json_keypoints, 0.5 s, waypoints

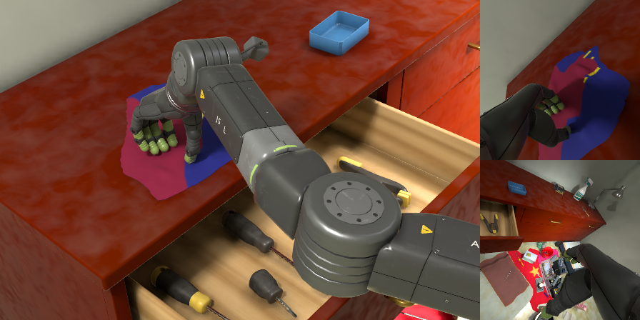R 434 51 996, 0 0 -100, 100 0 0, 96, tips 15 -12 123, 21 106 124, 4 106 125, -13 107 122, -28 104 102. L 594 721 775, 1 0 -100, -77 -63 -1, 34, tips 15 -23 124, 21 -72 125, 4 -72 125, -12 -72 122, -27 -74 109. Camera -311 634 1466, 78 0 -62, -4 -100 -5
{"right": {"points": [434.4, 51.4, 1115.7, 376.1, 51.2, 995.9, 492.1, 51.2, 995.6], "thumb": [14.9, -11.9, 123.1], "index": [21.1, 105.6, 124.2], "middle": [3.9, 106.2, 125.3], "ring": [-12.6, 106.7, 121.6], "little": [-28.2, 104.3, 102.2]}, "left": {"points": [592.7, 720.9, 894.8, 572.8, 703.7, 774.7, 614.5, 737.9, 775.0], "thumb": [14.8, -22.6, 123.9], "index": [20.9, -71.7, 125.3], "middle": [4.1, -71.6, 125.2], "ring": [-12.4, -72.3, 121.6], "little": [-27.5, -74.0, 109.4]}}

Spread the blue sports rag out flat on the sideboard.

{"right": {"points": [434.3, 51.4, 1115.7, 376.1, 51.2, 995.8, 492.1, 51.2, 995.5]}, "left": {"points": [548.3, 693.2, 892.8, 528.7, 674.1, 772.9, 568.2, 711.0, 772.8], "thumb": [15.0, -21.8, 124.9], "index": [20.9, -71.3, 125.6], "middle": [4.1, -71.8, 125.4], "little": [-27.3, -74.5, 109.4]}}
